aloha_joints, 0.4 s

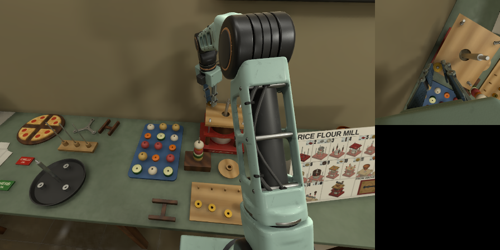R joints -14 40 -3 74 -10 61 64, 642 77 211, 12 -16 -98, -75 -66 2, 26. Torso joints 449. Base. Head 4 46. Camera 0 142 706, 69 5 -72, 7 -100 0
[-0.239, 0.698, -0.052, 1.293, -0.170, 1.070, 1.122, 0.19, 0.449, 0.000, 0.000, 0.000, 0.071, 0.804]

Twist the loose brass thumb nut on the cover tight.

[-0.246, 0.702, -0.064, 1.287, -0.160, 1.076, 1.178, 0.12, 0.449, 0.000, 0.000, 0.000, 0.071, 0.804]
